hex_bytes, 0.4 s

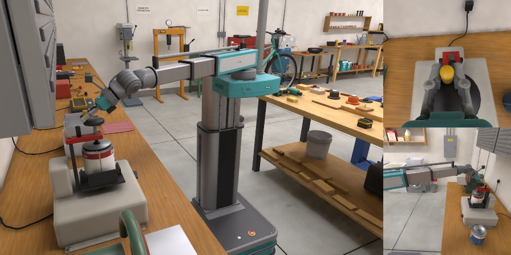R -366 318 896, -75 56 -34, -41 1 91, 15. Camera 699, 0 37 93, 100 0 0

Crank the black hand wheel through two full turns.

8328A5840800800800915
